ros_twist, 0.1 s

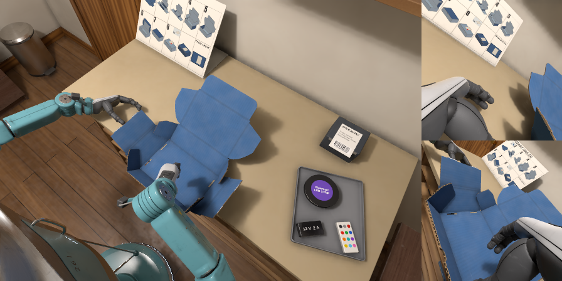R 418 -43 102, -2 -1 -100, 88 47 -2, 56, tips 16 12 125, 21 82 125, 4 86 125. L 546 288 51, 13 -97 -21, -96 -17 22, 82, tips 15 2 125, 21 -95 126, 4 -96 125. Base. Camera 293 -288 833, 39 29 -87, 61 -79 1

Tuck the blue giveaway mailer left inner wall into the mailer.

right_twist: {linear: {x: -0.133, y: -0.030, z: -0.053}, angular: {x: 0.06, y: -0.14, z: -1.10}}
right_gripper: {position: 0.061}
right_thumb: {thumb_x: -0.006, thumb_y: -0.041, thumb_z: 0.001}
right_index: {index_x: 0.000, index_y: 0.038, index_z: 0.001}
right_middle: {middle_x: 0.000, middle_y: 0.000, middle_z: 0.000}
left_twist: {linear: {x: 0.000, y: 0.000, z: 0.000}, angular: {x: 0.00, y: 0.00, z: 0.00}}
left_gripper: {position: 0.083}
left_thumb: {thumb_x: 0.000, thumb_y: 0.000, thumb_z: 0.000}
left_index: {index_x: 0.000, index_y: 0.000, index_z: 0.000}
left_middle: {middle_x: 0.000, middle_y: 0.000, middle_z: 0.000}
cmd_vel: {linear: {x: 0.000, y: 0.000}, angular: {z: 0.00}}
